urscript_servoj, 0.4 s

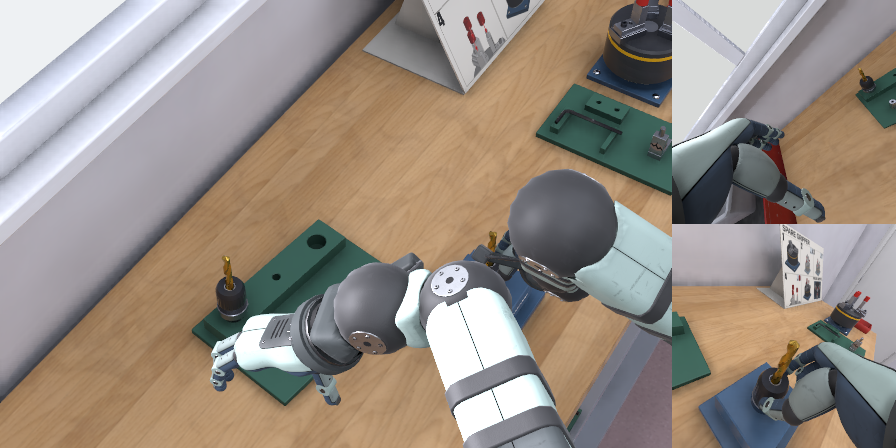R joints 134 -13 -31 141 3 31 91, 389 -407 90, 45 3 -89, 6 -100 0, 19, tips 14 17 104, 13 61 105, 6 38 52, -9 36 47. L joints 152 -2 58 84 60 -28 -4, 508 -18 347, 0 0 -100, -100 0 0, 81, tips 13 10 103, 18 -89 104, 3 -89 105, -11 -90 102. Torso joints 730. Base. Camera 258 470 1229, 23 -59 -77, -94 -35 -1
servoj([2.3313, -0.2270, -0.5373, 2.4543, 0.0484, 0.5453, 1.5858]) # right
rq_move(194) # right
set_thumb([0.014, 0.017, 0.104]) # right
set_index([0.013, 0.061, 0.105]) # right
set_middle([0.006, 0.038, 0.052]) # right
set_ring([-0.009, 0.036, 0.047]) # right
servoj([2.6586, -0.0300, 1.0187, 1.4637, 1.0521, -0.4957, -0.0711]) # left
rq_move(0) # left
set_thumb([0.013, 0.010, 0.103]) # left
set_index([0.018, -0.089, 0.104]) # left
set_middle([0.003, -0.089, 0.105]) # left
set_ring([-0.011, -0.090, 0.102]) # left
set_torso([0.730])
set_base([0.000, 0.000, 0.0000])

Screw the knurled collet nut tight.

servoj([2.3422, -0.2615, -0.4573, 2.4256, 0.1722, 0.4076, 1.7861]) # right
rq_move(242) # right
set_thumb([0.017, 0.039, 0.098]) # right
set_index([0.016, 0.038, 0.098]) # right
servoj([2.6590, -0.0308, 1.0177, 1.4599, 1.0523, -0.4987, -0.0736]) # left
set_torso([0.729])
